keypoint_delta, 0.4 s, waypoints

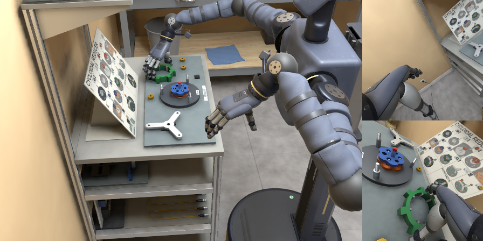R -108 1014 1554, 0 100 0, -61 0 -80, 96, tips 15 -19 118, 21 116 116, 4 120 115, -12 124 111, -29 120 89. L 120 717 814, 0 100 0, 100 0 3, 96, tips 15 12 123, 21 -106 124, 4 -106 125, -13 -107 122, -28 -104 102. Base. Camera 1053, -1 65 76, 100 2 0

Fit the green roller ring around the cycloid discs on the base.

R500500500499500499499499499t500490495i500500502m500497505r500497502l501491508 L500500500 B500500500
